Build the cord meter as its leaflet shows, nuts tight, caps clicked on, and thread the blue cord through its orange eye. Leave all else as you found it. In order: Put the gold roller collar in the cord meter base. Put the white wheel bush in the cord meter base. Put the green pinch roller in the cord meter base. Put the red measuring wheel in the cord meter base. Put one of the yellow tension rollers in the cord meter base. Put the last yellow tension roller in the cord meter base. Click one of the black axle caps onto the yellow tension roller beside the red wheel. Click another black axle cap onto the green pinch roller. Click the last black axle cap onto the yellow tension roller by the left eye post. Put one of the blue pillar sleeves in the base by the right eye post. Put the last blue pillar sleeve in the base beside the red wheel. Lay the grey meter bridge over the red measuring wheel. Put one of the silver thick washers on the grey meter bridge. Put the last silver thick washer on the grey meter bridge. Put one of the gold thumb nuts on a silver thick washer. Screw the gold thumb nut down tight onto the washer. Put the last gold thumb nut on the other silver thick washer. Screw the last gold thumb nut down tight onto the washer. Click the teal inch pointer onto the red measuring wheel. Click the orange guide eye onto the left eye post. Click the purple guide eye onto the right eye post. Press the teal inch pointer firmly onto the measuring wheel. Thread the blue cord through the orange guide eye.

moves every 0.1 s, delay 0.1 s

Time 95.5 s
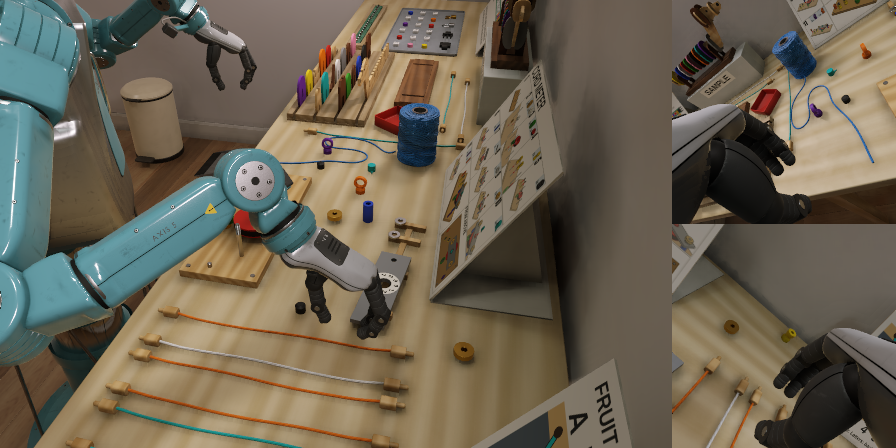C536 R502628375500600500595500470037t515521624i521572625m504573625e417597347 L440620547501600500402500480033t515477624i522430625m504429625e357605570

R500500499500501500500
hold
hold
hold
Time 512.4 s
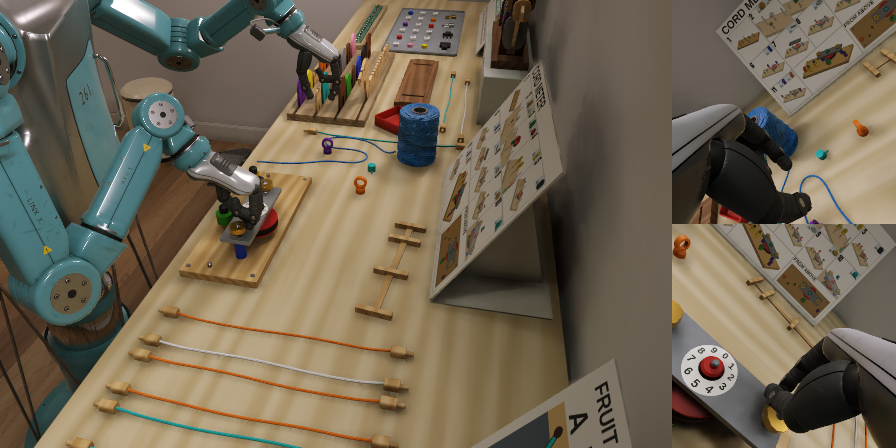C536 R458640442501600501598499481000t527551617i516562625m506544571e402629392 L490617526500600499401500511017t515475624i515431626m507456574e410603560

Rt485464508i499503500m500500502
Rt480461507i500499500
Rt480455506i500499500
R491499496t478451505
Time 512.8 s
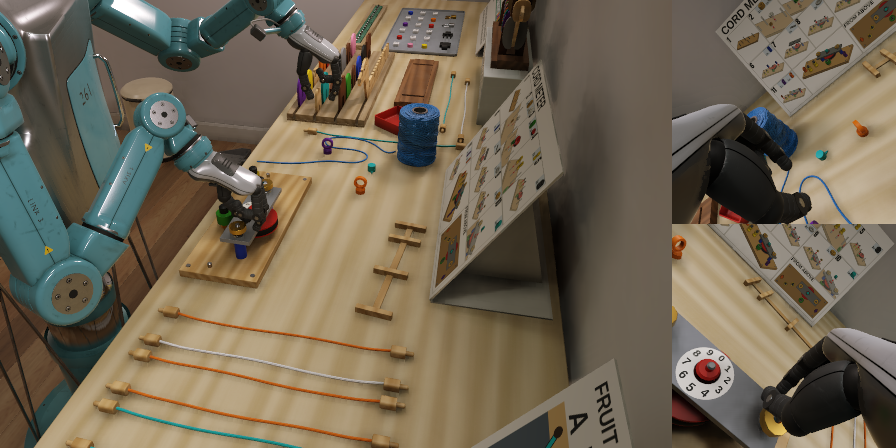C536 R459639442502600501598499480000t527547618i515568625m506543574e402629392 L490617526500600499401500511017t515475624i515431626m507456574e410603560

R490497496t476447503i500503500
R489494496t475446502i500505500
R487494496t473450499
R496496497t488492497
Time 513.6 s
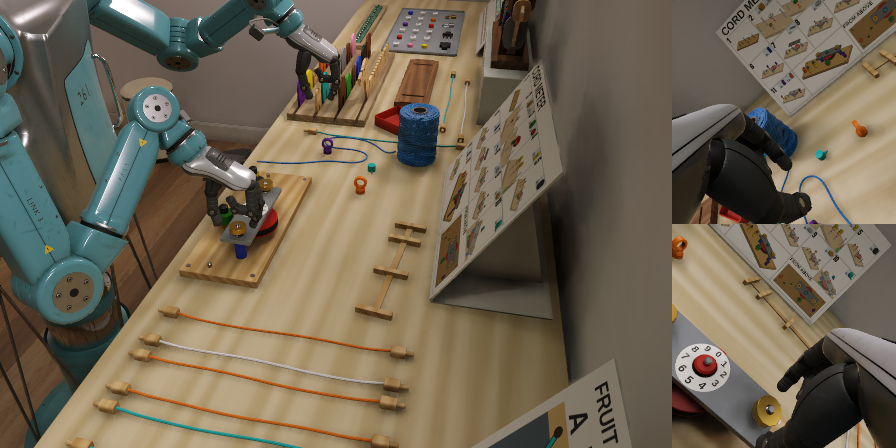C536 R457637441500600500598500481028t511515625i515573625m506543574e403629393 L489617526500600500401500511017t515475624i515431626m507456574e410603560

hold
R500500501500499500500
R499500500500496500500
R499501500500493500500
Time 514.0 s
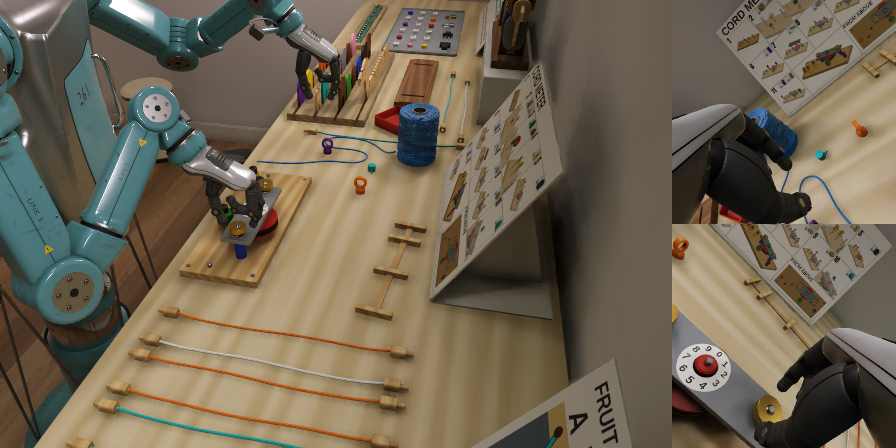C536 R457637441500600500598500482023t515520624i515573625m506543574e403629393 L489617526500600500401500511017t515475624i515431626m507456574e410603560

R500502500500490500500
R500502500500488500500i500501500
R500502500500486500500
R500502500500485500500i500501500
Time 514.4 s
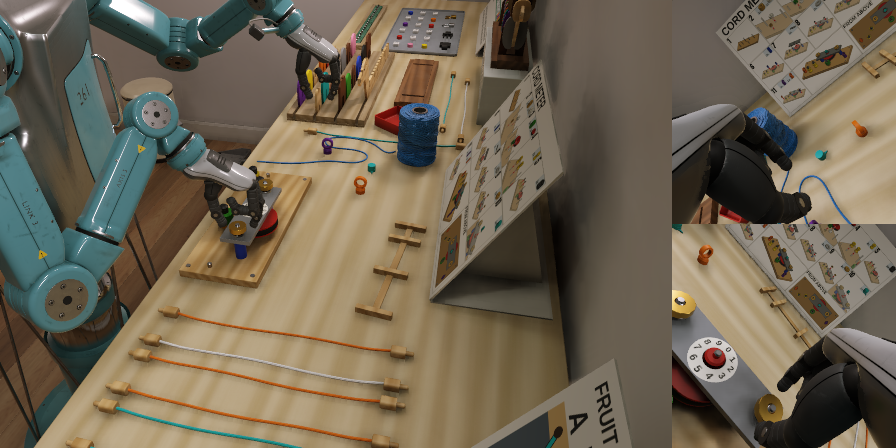C536 R457637441500600500600500498023t515520624i515573626m506543574e403629388 L489617526500600500401500511017t515475624i515431626m507456574e410603560

R500503500500484500500t500499500
R500503500500484500500i500501500
R500502500501485500500
R500502500501485500500e505493479
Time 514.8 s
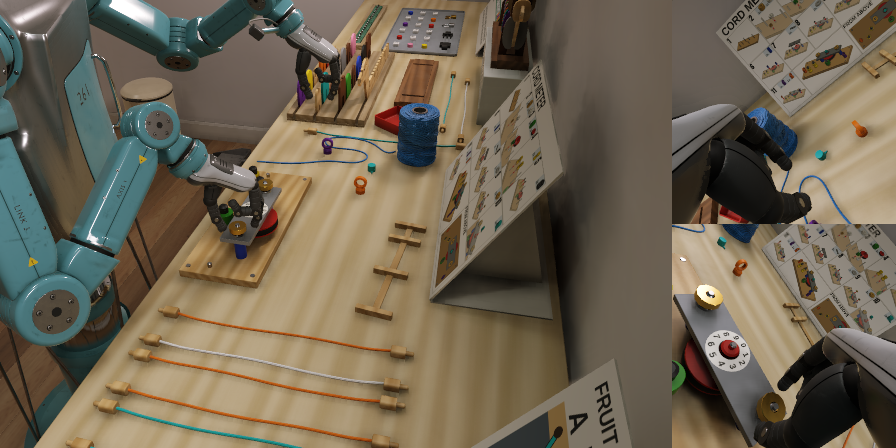C536 R457638441500600500598500519024t515520624i515574626m506543574e404627381 L489617526500600500401500511017t515475624i515431626m507456574e410603560

R499503500500485500500
R500503500500485500500
R500502500500487500500
R500501500500490500500
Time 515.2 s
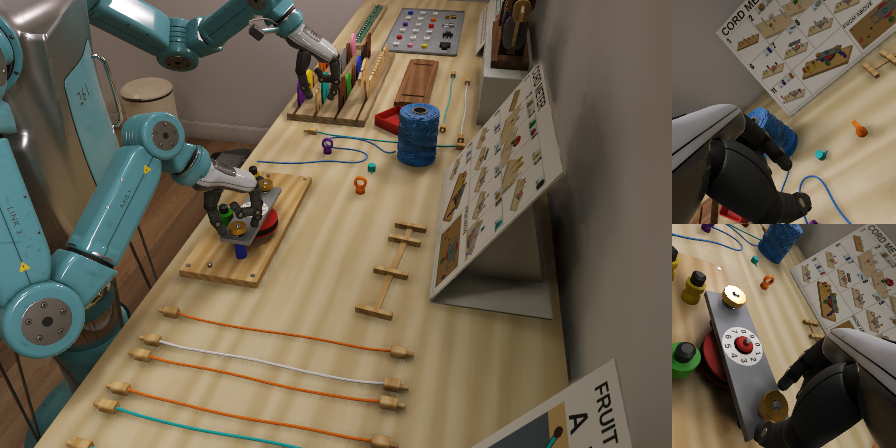C536 R457640441500600500591500542024t515519624i515574626m506543574e406624373 L489617526500600500401500511017t515475624i515431626m507456574e410603560

R500501500500493500500
R500501500500496500500
R500501500500498501500
R500500500
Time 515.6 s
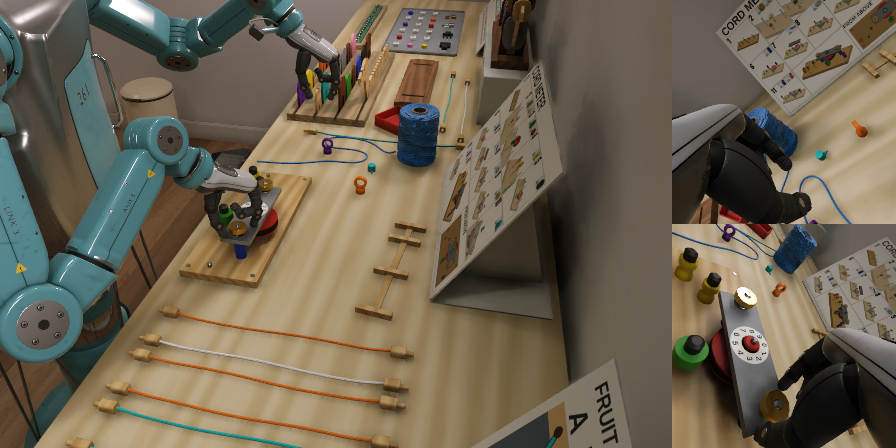C536 R457640441500600500586500550024t515519624i515574626m506543574e407622369 L489617526500600500401500511017t515475624i515431626m507456574e410603560

hold
hold
Rt500505500i500495500
hold
Rt500505500i500494500
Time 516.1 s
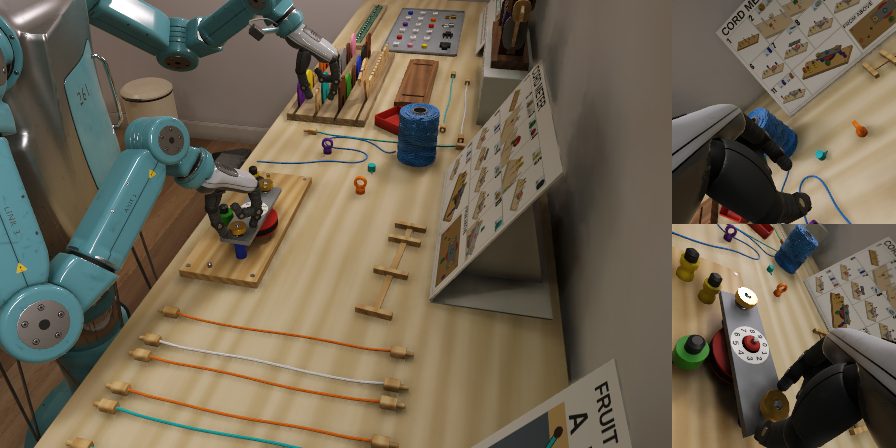C536 R457640441500600500586501551021t515522625i515572626m506543574e407622369 L489617526500600500401500511017t515475624i515431626m507456574e410603560

Rt500505500i500494500
Rt500504500i500494500
Rt500499500i500494500
Rt500501500i500498500
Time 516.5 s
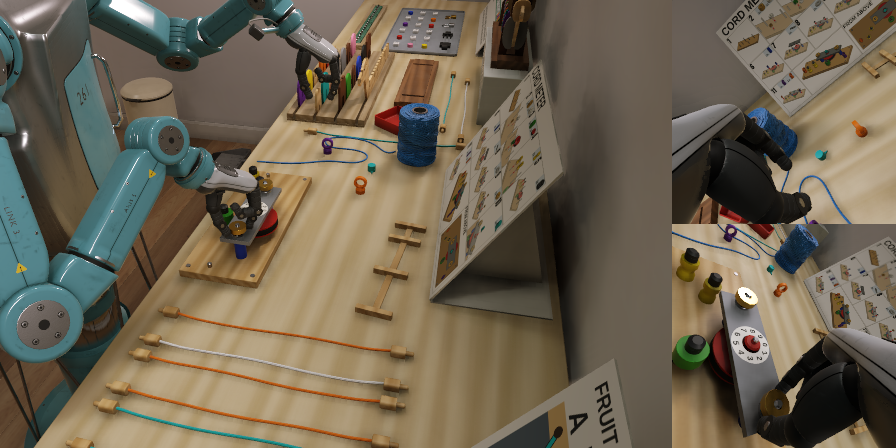C536 R457640441500600500586501550014t515525625i515566626m506543574e407622369 L489617526500600500401500511017t515475624i515431626m507456574e410603560

Rt501510498i501491498m500500499
Rt502520495i502484494m500500497
Rt502526492i503477491
Rm500500497
Rt503525492i504477492m500500497
Rm500500497
Rm500500497
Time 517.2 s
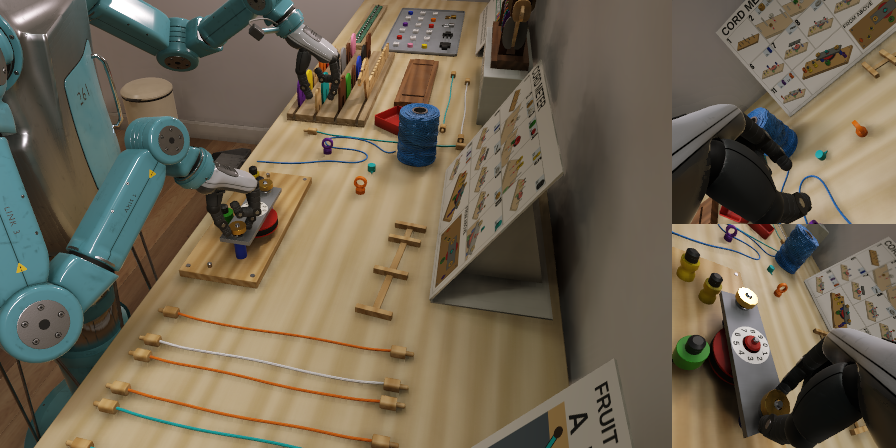C536 R457640441499600500586501551012t514527624i515564625m506544570e407622369 L489617526500600500401500511017t515475624i515431626m507456574e410603560

hold
Ri504477491m500500497
hold
Rm500500497
hold
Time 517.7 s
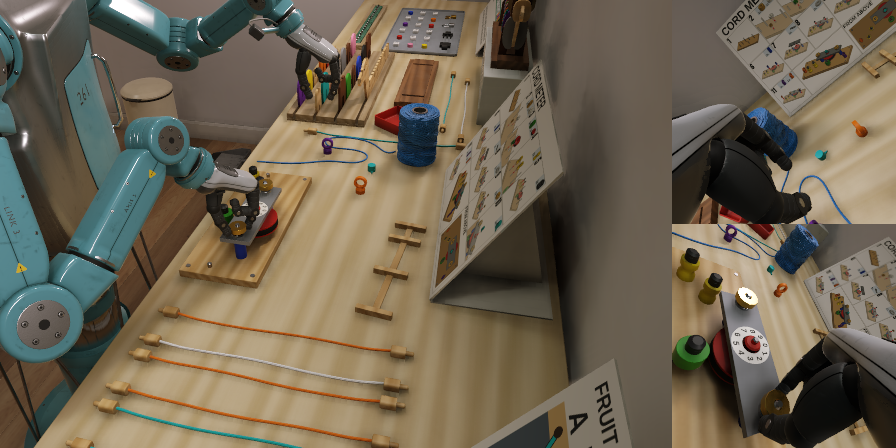C536 R457640441500600500586500551012t514527625i515564625m506544565e407622369 L489617526500600500401500511017t515475624i515431626m507456574e410603560

R500500500500501500500t503526491i504476491m500501498
R500500500500503500500
R500500500500505500500
R500500500500506500500
R500500500500506500500
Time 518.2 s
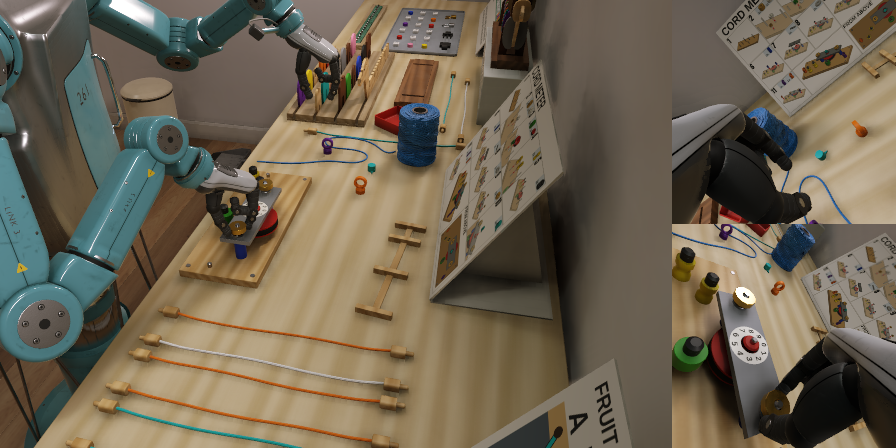C536 R457640441500600500588500547012t514527624i515564626m506545563e407623371 L489617526500600500401500511017t515475624i515431626m507456574e410603560

R500500500500505500500
R500500499500504500500
hold
hold
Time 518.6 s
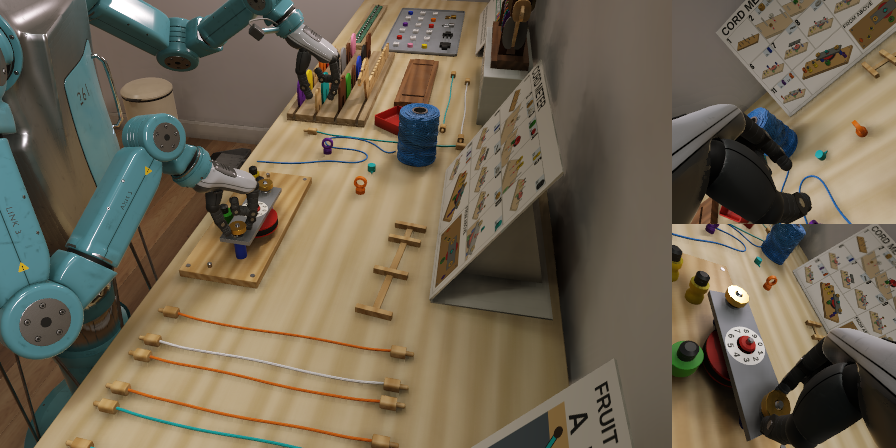C536 R457640441500600500591500541012t513527624i515564626m506545563e406624373 L489617526500600500401500511017t515475624i515431626m507456574e410603560

R500500500500503500500t506526491
R500500500500505500500
R500500499500506500500
R500500499500506500500
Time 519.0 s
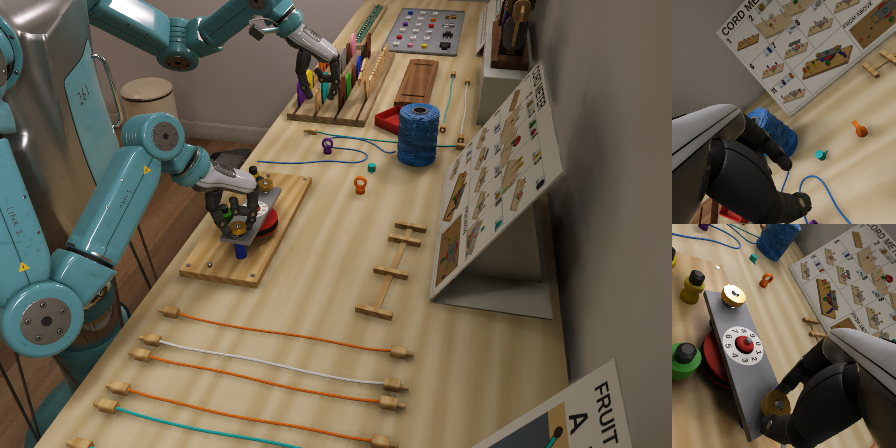C536 R456640441500600500593500537012t513527624i515564626m506545563e405625374 L489617526500600500401500511017t515475624i515431626m507456574e410603560

R500500500500506500500
R500500500500505500500
R500500500500503500500
hold
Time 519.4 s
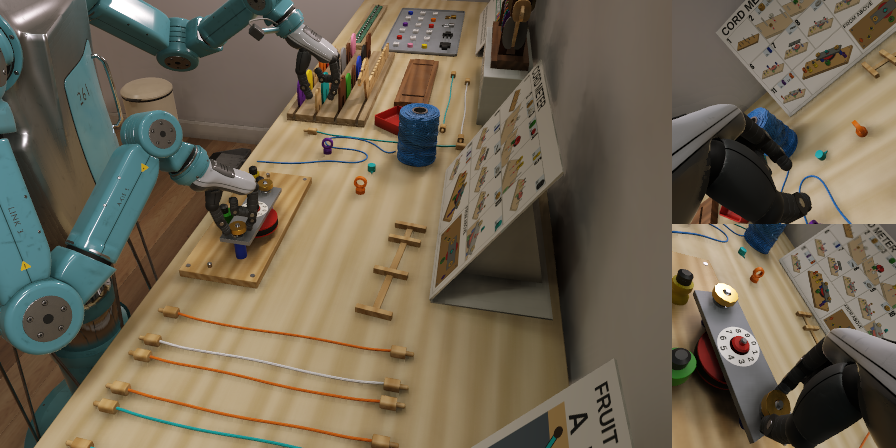C536 R457640441500600501595500530012t513527624i515564626m506545563e404626376 L489617526500600500401500511017t515475624i515431626m507456574e410603560

hold
R500500500500503500500
R500500500500505500500
R500500499499506500500t507526491
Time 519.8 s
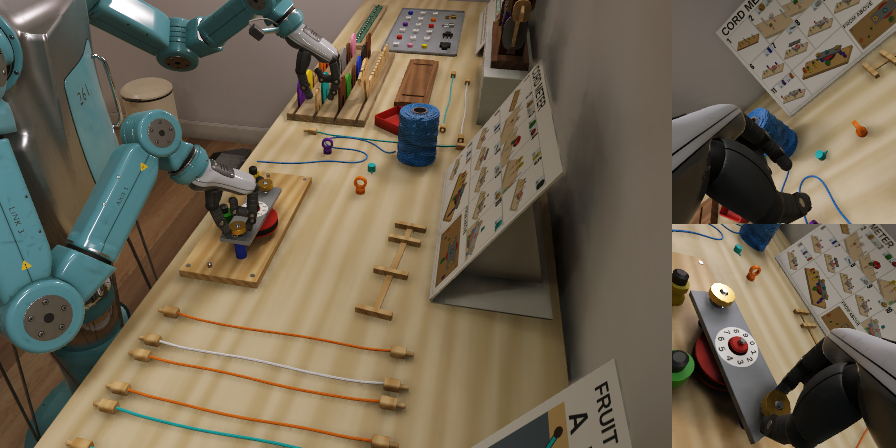C536 R457640441500600501596500527012t513527624i515564626m506545563e404626377 L489617526500600500401500511017t515475624i515431626m507456574e410603560

R500500499499506500500
R500500499500506500500
R500500500500505500500
R500500500500504500500
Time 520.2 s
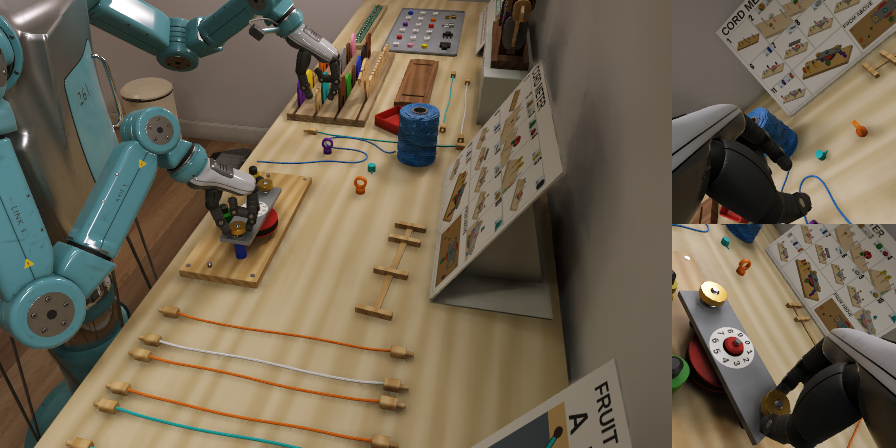C536 R457640441500600500598500519012t513527624i515564626m506545563e403627379 L489617526500600500401500511017t515475624i515431626m507456574e410603560

hold
hold
R500500500500502500500
R500500500500505500500
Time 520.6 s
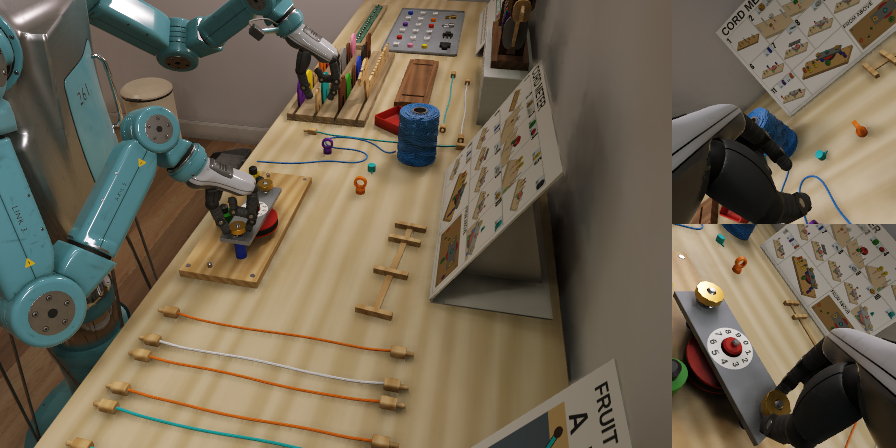C536 R457640441500600500599500517012t513527624i515564626m506545563e402627380 L489617526500600500401500511017t515475624i515431626m507456574e410603560

R500500500500506500500
R500500500500506500500
R500500500500506500500
R500500500500505500500
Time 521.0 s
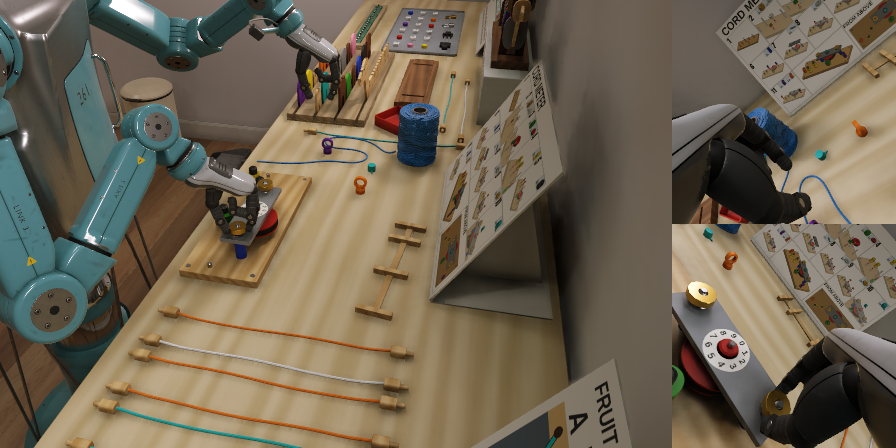C536 R457640441500600500600500509012t513527624i515564626m506545563e402628383 L489617526500600500401500511017t515475624i515431626m507456574e410603560

R500500500500503500500t508526491
hold
hold
R500500500500503500500
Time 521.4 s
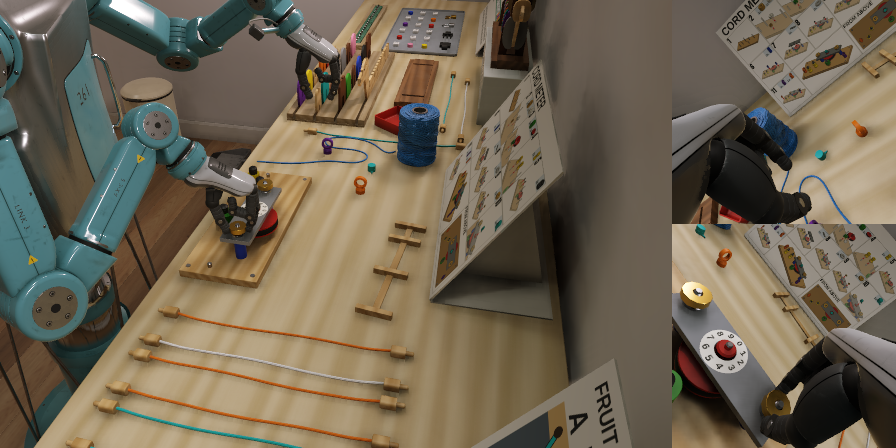C536 R457640441500600500600500506012t513527624i515564626m506545563e401628384 L489617526500600500401500511017t515475624i515431626m507456574e410603560

R500500499500505500500
R500500499500506500500
R500500500499506500500t509526491
R500500500500506500500
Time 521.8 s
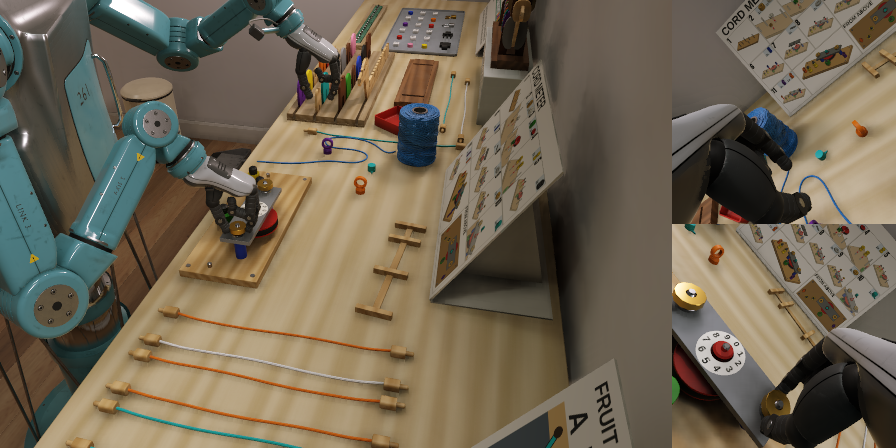C536 R457640441500600500600500500012t513527624i515564626m506545563e401628386 L489617526500600500401500511017t515475624i515431626m507456574e410603560

R500500500500506500500
hold
R500500500500502500500
hold
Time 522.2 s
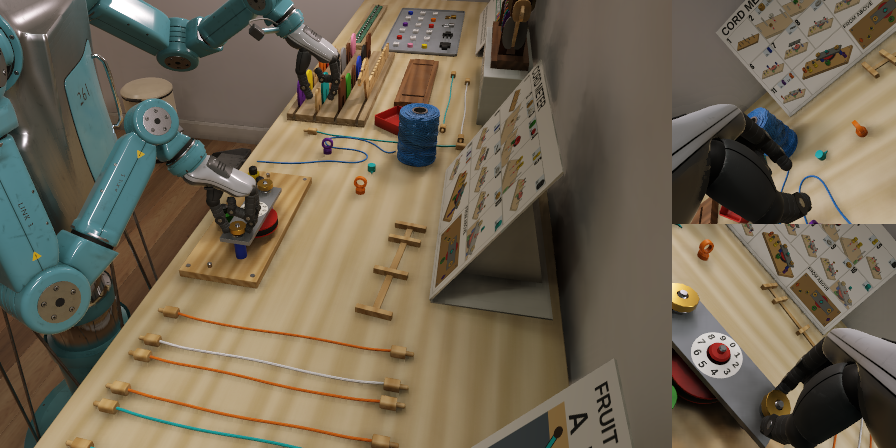C536 R457640441500600500600500494012t513527624i515564626m506545563e400629388 L489617526500600500401500511017t515475624i515431626m507456574e410603560

hold
R500500500500499501500t505514497i502488496
R500500500500497501500t501500500i500499500
R500500500500495500500t500499500i500501500
R500500500500493500500t500498500i500501500
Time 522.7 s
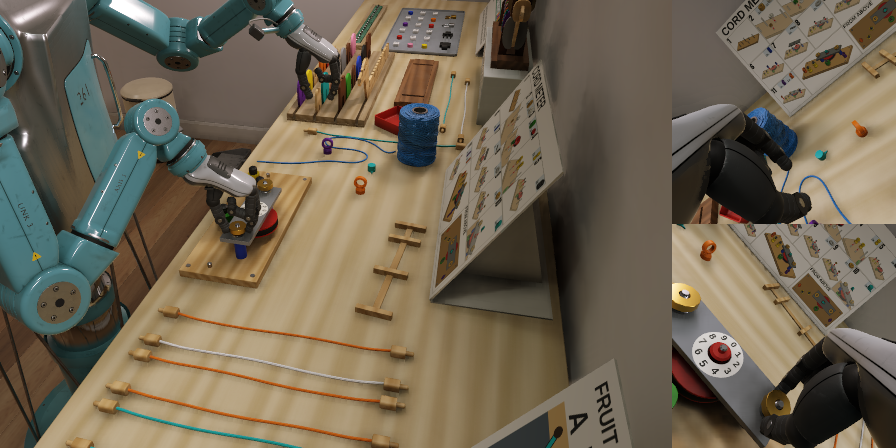C536 R457640441500600500600500496013t513527625i515565626m506545563e401629388 L489617526500600500401500511017t515475624i515431626m507456574e410603560

R500500500500490500500i500502500e505497486
R500500500500487500500t500498500i500502500
R500500500500485500500t501493500i500508500m500499504
R500500500500485500500t502494500m500498507
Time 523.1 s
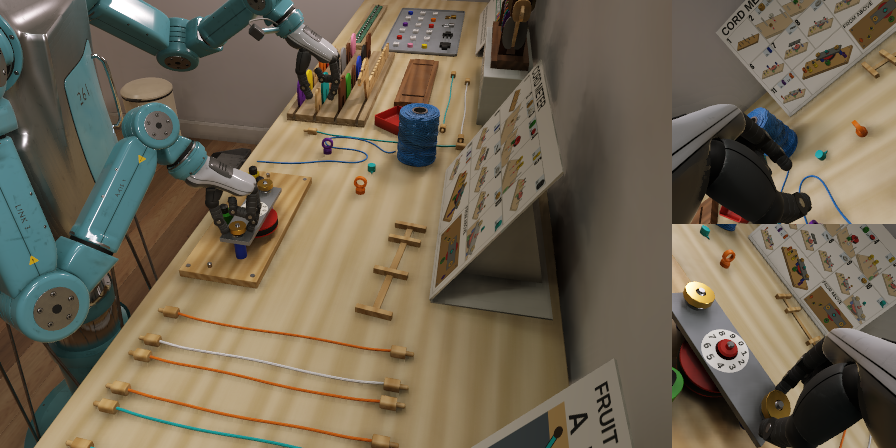C536 R457640441500600500599500511017t512524625i515567626m506545563e402628382 L489617526500600500401500511017t515475624i515431626m507456574e410603560

R500500500500485500500t502497500m500498507
R500500499500485500500i500501500m500500506
R500500499500485500500m500501504
R500500500500485500500m500501503
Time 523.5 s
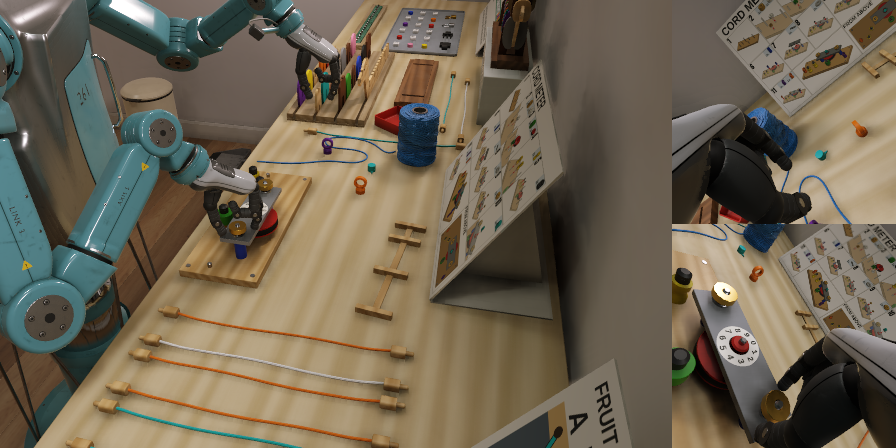C536 R457640441500600500595500533024t514519625i515574626m506543571e404625375 L489617526500600500401500511017t515475624i515431626m507456574e410603560

R500500500501485500500t501500500
R500500500501486500500
R500500500500491500500
hold
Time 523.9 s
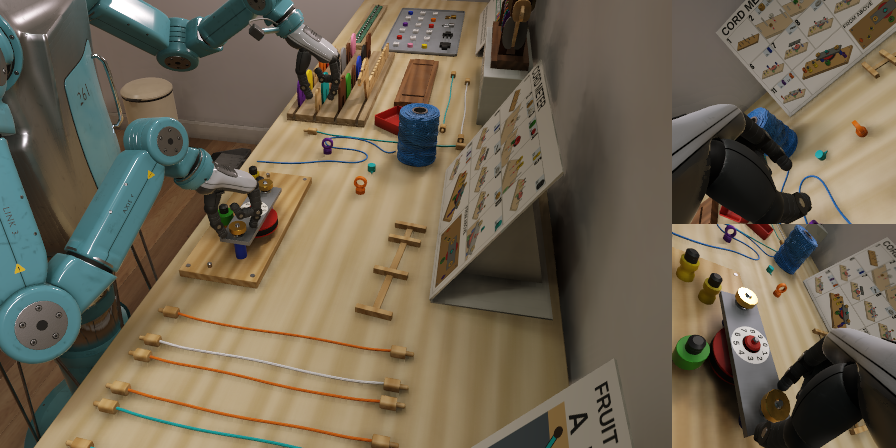C536 R457640441500600500585500552024t515519625i515574626m506544574e407622369 L489617526500600500401500511017t515475624i515431626m507456574e410603560

R500500500
hold
Rt500503500i500495500
Rt500505500i500493500
Rt500505500i500493500
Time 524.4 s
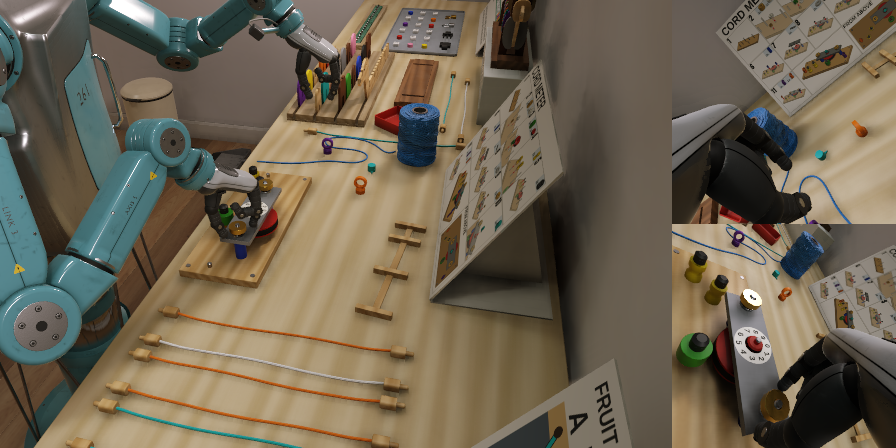C536 R457640441500600500584500555023t515520625i515573626m506544574e408622368 L489617526500600500401500511017t515475624i515431626m507456574e410603560

Rt500505500i500492500
Rt500505500i500492500
Rt500504499i501494498
Rt501513497i502486495m500500498
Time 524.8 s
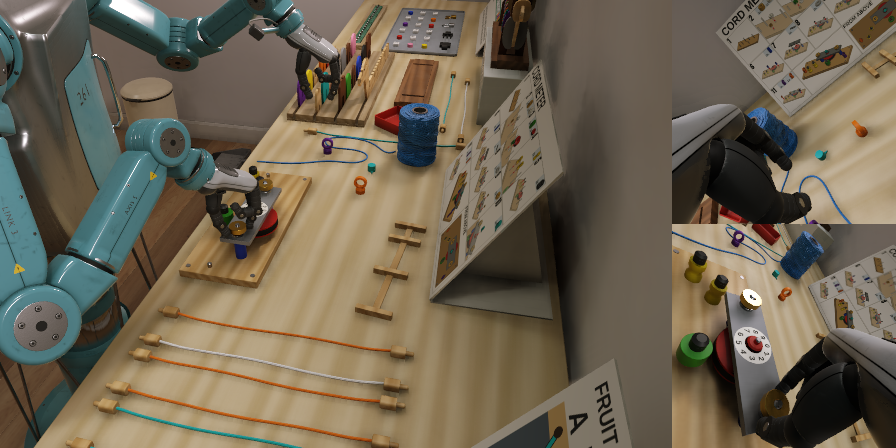C536 R457640441500600500584500555015t515524625i515566627m506544574e408622368 L489617526500600500401500511017t515475624i515431626m507456574e410603560

Rt502522493i504478491m500500497
Rt502524492i504476491m500500497
Rt502524492i504476491m500500497
Rm500500497
Rm500500497
Rt500517495i502482494m500500497
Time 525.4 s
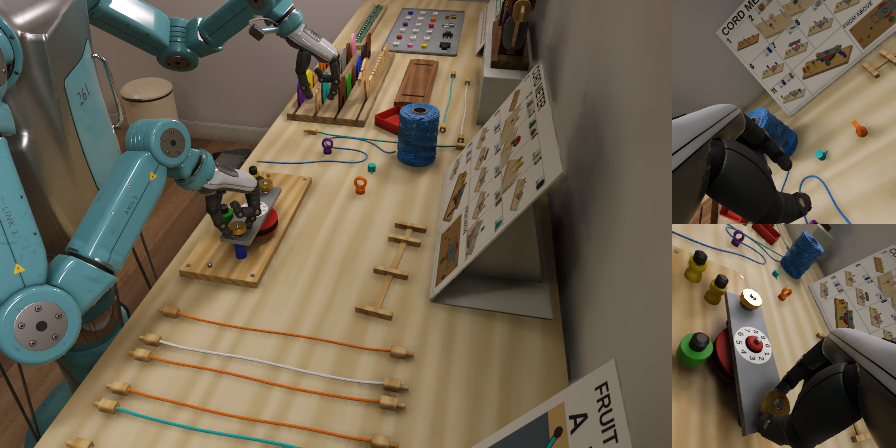C536 R457640441500600500584500555013t516526624i515565626m507544569e407622368 L489617526500600500401500511017t515475624i515431626m507456574e410603560

Rt499510498i501488497m500500497
Ri502488497m500500497
Rm500500497
Rt500512497i502487496
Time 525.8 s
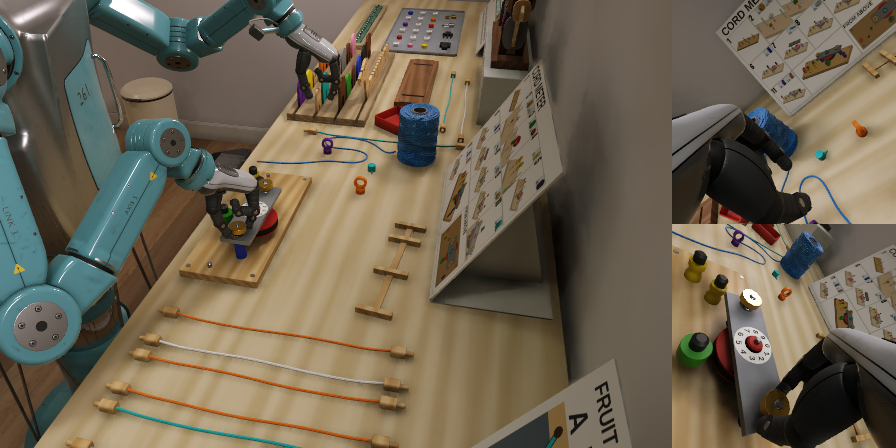C536 R457640441500600500584500555014t516525624i515565626m507544566e407622368 L489617526500600500401500511017t515475624i515431626m507456574e410603560

Rt500513497i502486496m500501498
R500500500500502500500i502485496
R500500500500504500500t501514497
R500500500500505500500t501515496i503484495
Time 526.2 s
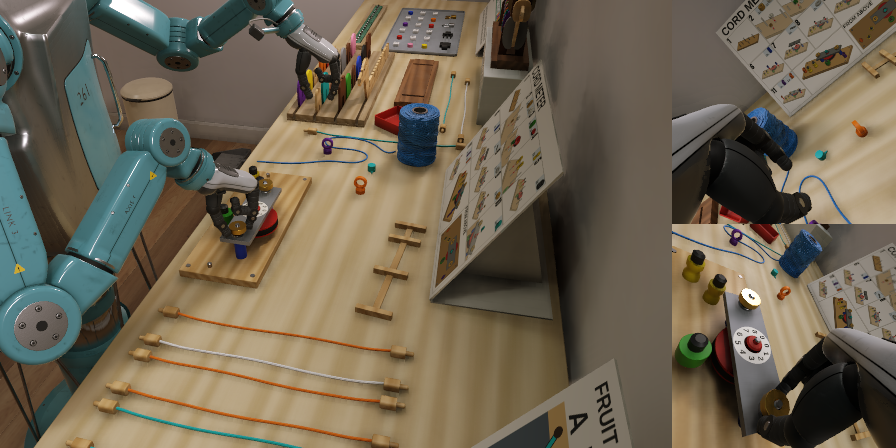C536 R457640441500600500585500553015t515525624i515565626m507545563e407622368 L489617526500600500401500511017t515475624i515431626m507456574e410603560

R500500500500506500500
R499500500500506500500t501516496i503484495
R499500500500505500500i502483495
Rt501517495i502482494
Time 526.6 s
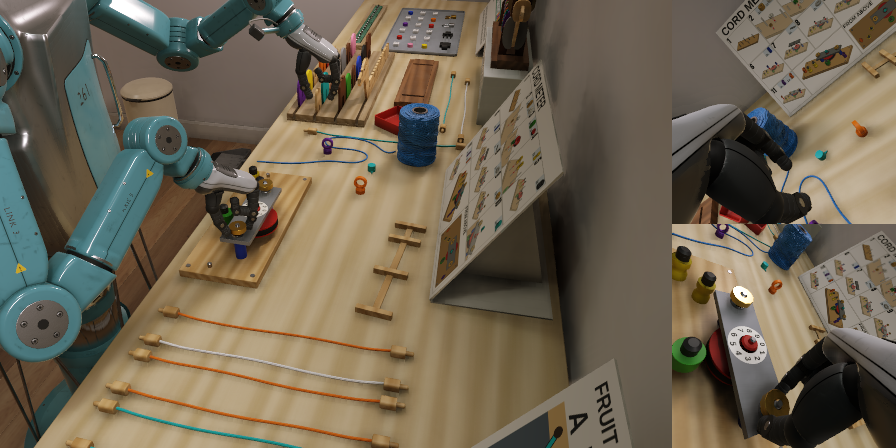C536 R457640441500600500589500546014t515526624i516565626m507545563e406623371 L489617526500600500401500511017t515475624i515431626m507456574e410603560

Rt502520494i503480493
Rt503521494i504478492
hold
Rt503522493i504477491
R500500500500502500500
R500500500500505500500t502524492i503475490
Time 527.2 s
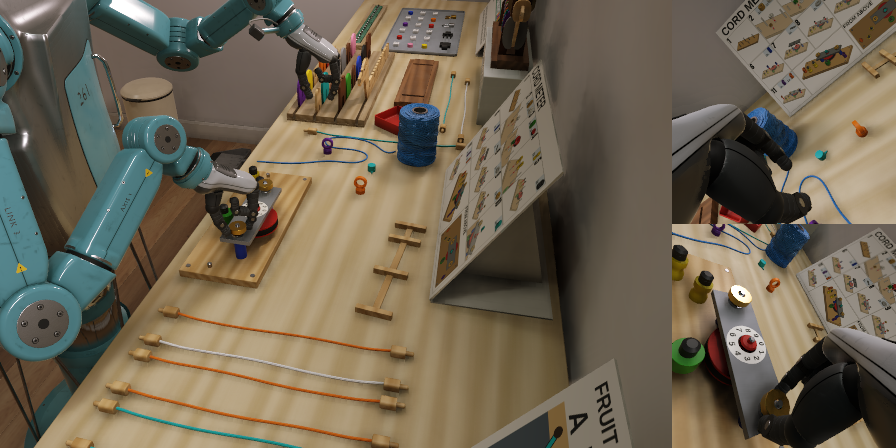C536 R457640441500600500590500545013t515526624i516564626m507545563e406624371 L489617526500600500401500511017t515475624i515431626m507456574e410603560

R499500500500506500500i503475490
R500500500500505500500t503525492
R500500500500505500500
R500499500500505500500
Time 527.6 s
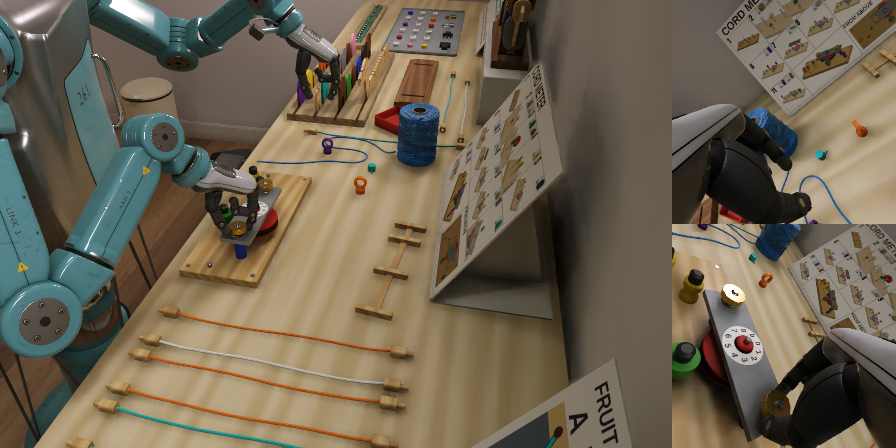C536 R457640441500600500593500537013t513526624i515564625m507545563e405625374 L489617526500600500401500511017t515475624i515431626m507456574e410603560

hold
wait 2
Rt506524492
R500500499500502500500
R500500499500504500500
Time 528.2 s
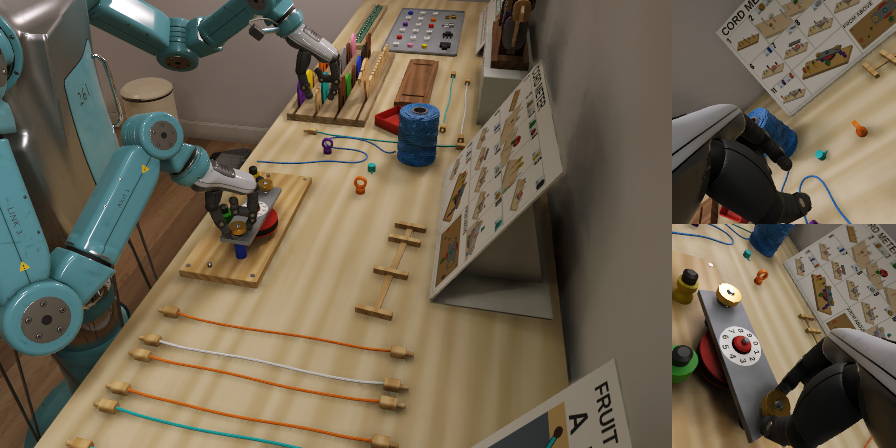C536 R457640441500600500594500534013t513527624i515564625m507545563e404625375 L489617526500600500401500511017t515475624i515431626m507456574e410603560

R500499500500505500500
R500499500500505500500
R500500500500506500500
R500500500500506500500t507524492i504476491
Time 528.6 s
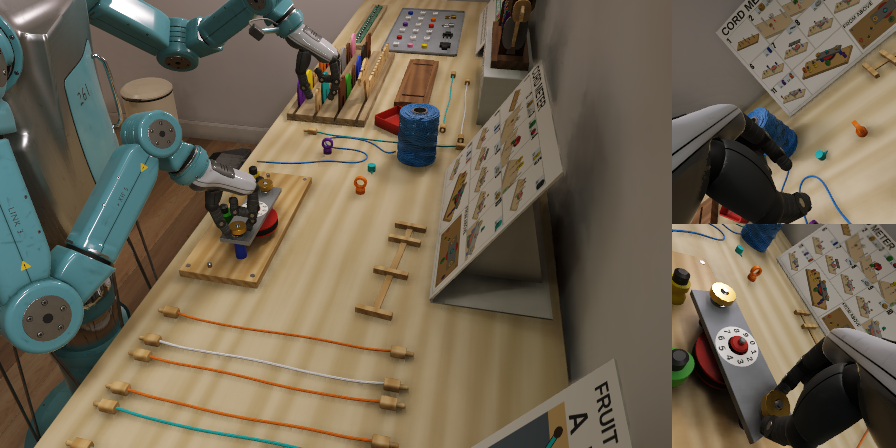C536 R457640441500600500596500528012t513527624i515564625m507545563e403626377 L489617526500600500401500511017t515475624i515431626m507456574e410603560

R500499500500504500500
hold
Rt508525492
hold
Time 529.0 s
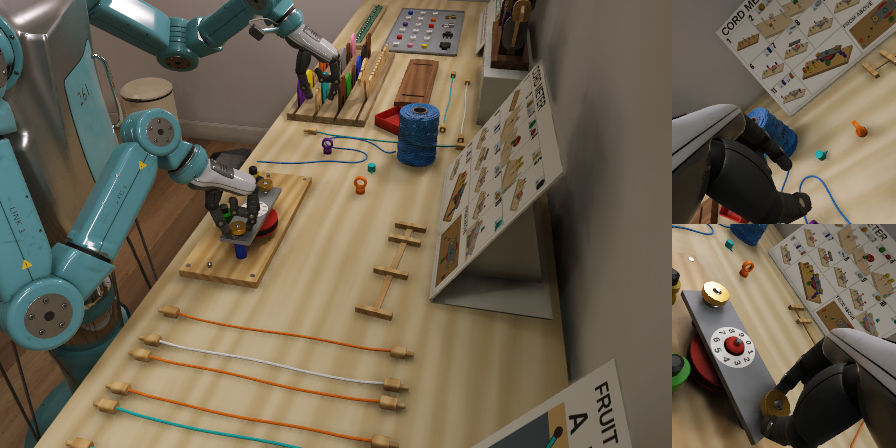C536 R457640441500600500597500523012t512527624i516563625m507545563e402627379 L489617526500600500401500511017t515475624i515431626m507456574e410603560

hold
R499500500500503500500t509525492
R499500500500505500500
R499500500500506500500
R500500500500506500500e502501506
R500500500499506501500t510525492e502501506
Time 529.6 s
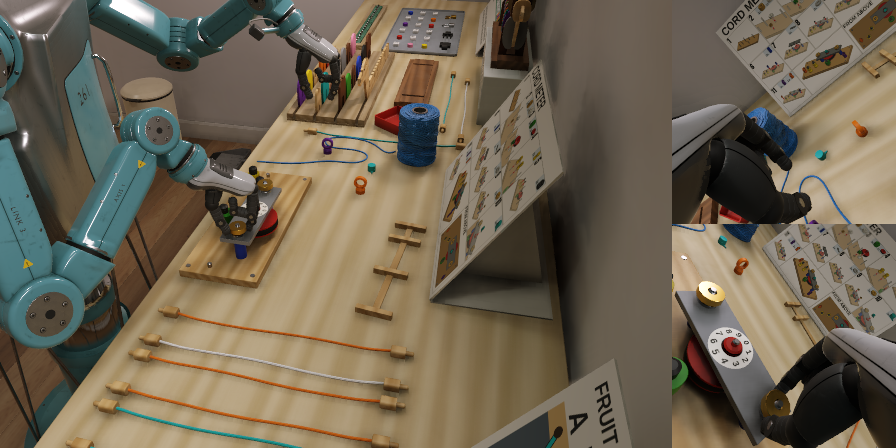C536 R457640441500600501598499517012t512527624i516563625m507545563e402627380 L489617526500600500401500511017t515475624i515431626m507456574e410603560

R500500500499505501500e501501507
R500500500500504500500
hold
Rt511525491i503477491
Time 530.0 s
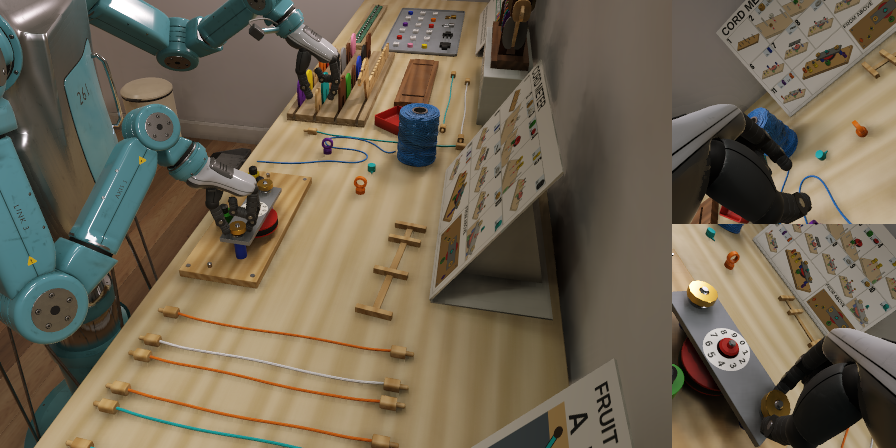C536 R457640441500600500599500511012t512527624i516563625m507545563e402627382 L489617526500600500401500511017t515475624i515431626m507456574e409603560

hold
hold
R500500500500503500500
R500500501500505500500
R499500501500506500500t511525492
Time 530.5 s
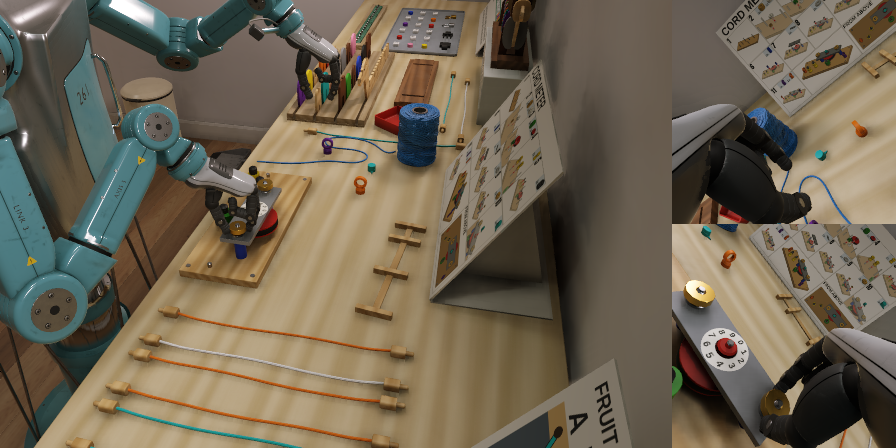C536 R457640441500600500600500508012t514527624i518563626m507545563e402628383 L489617526500600500401500511017t515475624i515431626m507456574e409603560

R500500500500506500500
R500500500500506500500
R500500500500506500500
Rt512525491
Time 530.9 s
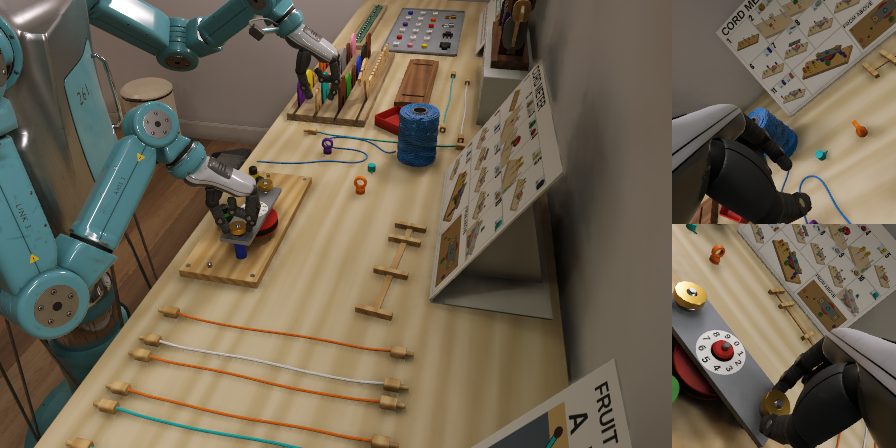C536 R457640441500600500600500500012t514527624i518563626m507545563e401628385 L489617526500600500401500511017t515475624i515431626m507456574e410603560

hold
hold
R500500500500503500500
R500500500500505500500
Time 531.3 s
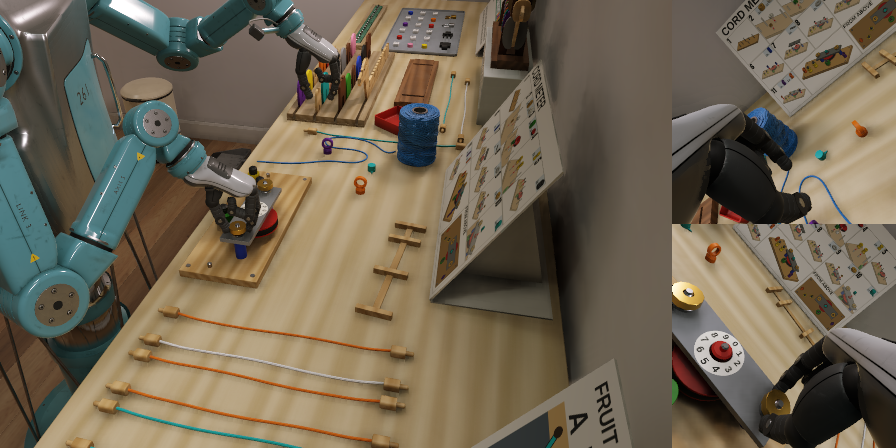C536 R457640441500600500600500499012t514527624i518563626m507545563e401628386 L489617526500600500401500511017t515475624i515431626m507456574e410603560

R500500500500506500500t512525491
R500500500500506501500
R500500501500507500500
R500500501500506500500
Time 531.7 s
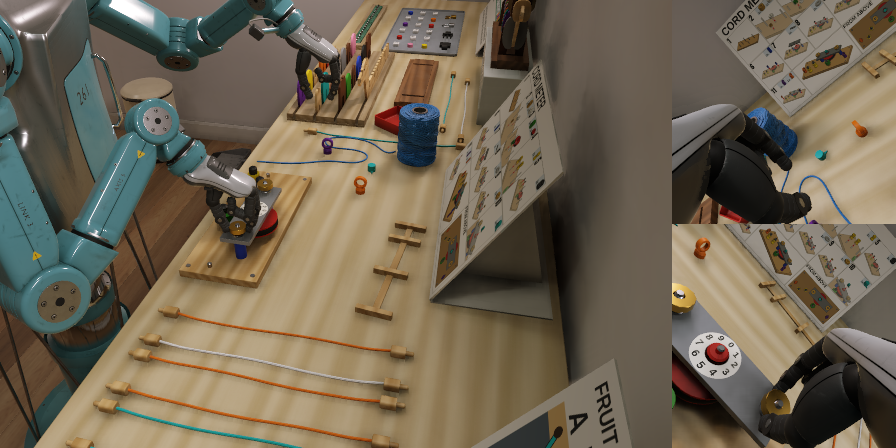C536 R457640441500600501600500491012t515527624i518563626m507545563e400629388 L489617526500600500401500511017t515475624i515431626m507456574e410603560

R500500500500504500500
R500500500
hold
hold
R500500500500503500500
